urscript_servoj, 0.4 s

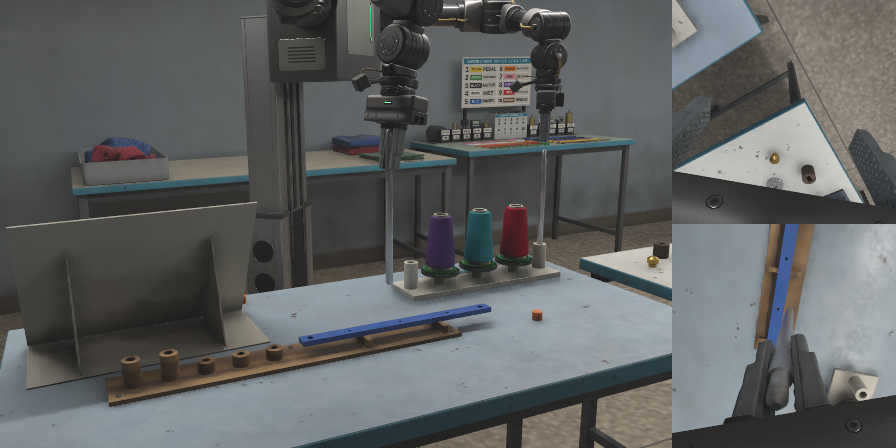R joints 113 65 -135 130 -77 -9 86, 335 -464 334, -8 -18 -98, -91 41 0, 13. L joints 90 30 -102 84 -78 1 144, 572 262 324, 0 0 -100, 0 100 0, 110. Torso joints 938. Camera 649 -1589 485, -34 91 -22, 94 35 -2
servoj([1.9671, 1.1275, -2.3489, 2.2718, -1.3382, -0.1512, 1.4979]) # right
rq_move(225) # right
servoj([1.5736, 0.5315, -1.7867, 1.4678, -1.3584, 0.0244, 2.5097]) # left
rq_move(0) # left
set_torso([0.938])

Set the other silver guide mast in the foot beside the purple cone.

servoj([1.8657, 0.8225, -2.2786, 2.2663, -1.2475, -0.0866, 1.8780]) # right
rq_move(254) # right
servoj([1.5702, 0.5318, -1.7873, 1.4683, -1.3555, 0.0216, 2.5100]) # left
set_torso([0.940])
